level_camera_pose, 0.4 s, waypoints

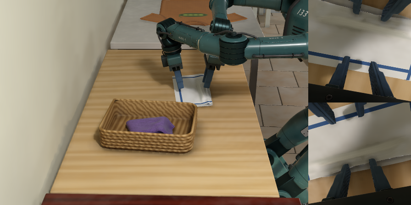R 176 725 1647, -20 98 1, 0 -1 100, 36. L 80 725 1644, 21 98 0, 1 0 -100, 36. Base. Camera 758, -1 44 90, 100 2 0
R544681662480598501500499600036 L520681661521598500501500400036 B500500500

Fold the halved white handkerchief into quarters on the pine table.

R544686662479598500500500600036 L519685661521598500500500400036
